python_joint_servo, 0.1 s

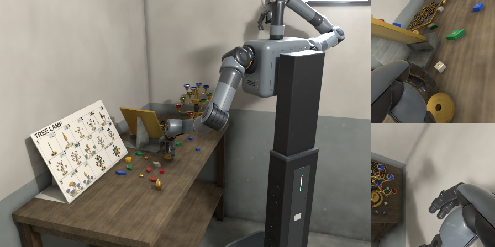R joints 25 94 28 128 104 -97 40, 422 -291 643, 0 1 -100, 99 16 1, 58, tips 17 10 123, 27 84 124, 6 84 124, -13 40 66. L joints -30 42 -9 108 26 -33 12, 380 403 30, 0 2 -100, -100 8 0, 67, tips 17 -5 123, 27 -89 124, 6 -88 124, -13 -40 66. Torso joints 829. Base. Camera -1132 1182 810, 81 -48 -34, -51 -86 -2
right.servo_j([0.445, 1.637, 0.481, 2.230, 1.816, -1.697, 0.702])
right.gripper.move(0.058)
right.move_thumb(0.017, 0.010, 0.123)
right.move_index(0.027, 0.084, 0.124)
right.move_middle(0.006, 0.084, 0.124)
right.move_ring(-0.013, 0.040, 0.066)
left.servo_j([-0.520, 0.741, -0.166, 1.885, 0.455, -0.578, 0.208])
left.gripper.move(0.067)
left.move_thumb(0.017, -0.005, 0.123)
left.move_index(0.027, -0.089, 0.124)
left.move_middle(0.006, -0.088, 0.124)
left.move_ring(-0.013, -0.040, 0.066)
torso.move(0.829)
base.move(0.000, 0.000, 0.000)

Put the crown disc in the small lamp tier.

right.gripper.move(0.057)
right.move_index(0.027, 0.083, 0.124)
left.servo_j([-0.507, 0.727, -0.178, 1.855, 0.446, -0.562, 0.202])
left.gripper.move(0.047)
left.move_thumb(0.017, -0.017, 0.123)
left.move_index(0.026, -0.077, 0.124)
left.move_middle(0.006, -0.078, 0.124)
